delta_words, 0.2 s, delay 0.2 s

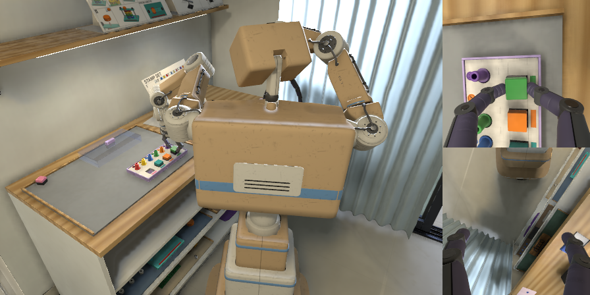R 244 520 1184, 0 100 0, -99 0 14, 126, tips 0 -74 146, 0 74 147. L -235 769 1210, 6 95 31, 84 12 -52, 24, tips 0 21 145, 0 -20 146. Base. Camera 1600, -1 54 84, 100 2 0

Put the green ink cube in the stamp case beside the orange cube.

R right 0 L down 2 near 1 tipnear 4 tipright 1 close 15t500484494i500523491 B500500500
